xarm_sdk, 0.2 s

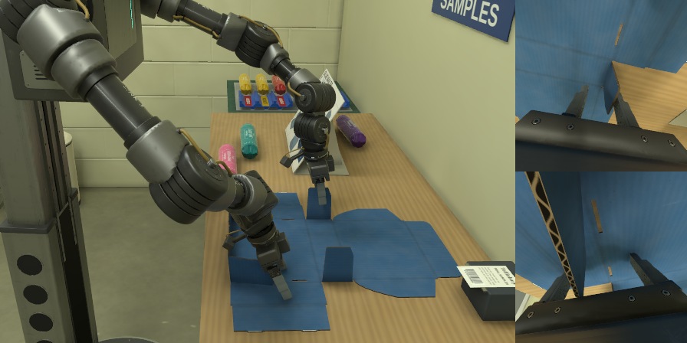R 503 -146 18, 40 3 -92, -8 100 0, 100. L 606 145 89, 19 5 -98, -9 100 4, 45. Base. Camera 456 -1122 757, -2 90 -43, 100 3 3
right.set_servo_cartesian([503.2, -145.6, 17.7, 179.9, 23.8, -175.2])
right.set_gripper_position(771)
left.set_servo_cartesian([606.1, 144.8, 89.0, 177.8, 11.1, -175.2])
left.set_gripper_position(348)
base.move(0.0, 0.0, 0.0)

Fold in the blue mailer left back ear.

right.set_servo_cartesian([503.1, -145.6, 8.6, 180.1, 24.0, -175.0])
right.set_gripper_position(773)
left.set_servo_cartesian([606.7, 156.9, 87.9, 178.1, 10.7, -175.1])
left.set_gripper_position(310)
